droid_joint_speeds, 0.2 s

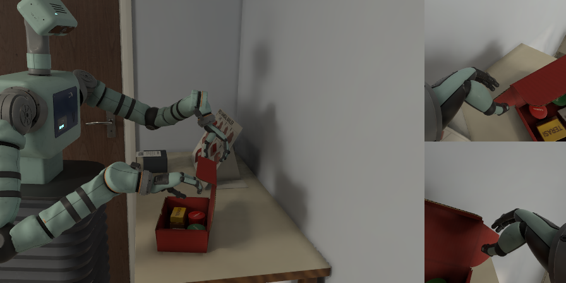R joints 5 33 -15 128 12 -52 78, 484 -201 201, 63 40 -66, 78 -28 57, 40, tips 13 13 104, 18 65 105, 3 66 105. L joints 58 28 -33 89 81 -104 92, 551 60 216, -20 -37 -91, -97 -3 23, 40, tips 13 -13 104, 18 -66 106, 3 -66 105. Torso joints 332. Base. Camera 529 -1098 610, 1 96 -28, 100 0 3

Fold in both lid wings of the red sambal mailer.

[0.32, 0.81, 0.20, -0.42, 1.72, 0.10, 0.15, 0.50, 0.000, 0.000, 0.000, 0.000, 0.000, 0.000, 0.000, 0.000, 0.000, -0.99, 0.29, 0.56, 0.74, -0.56, 1.10, -0.23, 0.50, 0.000, 0.000, 0.000, 0.000, 0.000, 0.000, 0.000, 0.000, 0.000, 0.000, 0.000, 0.000, 0.00]
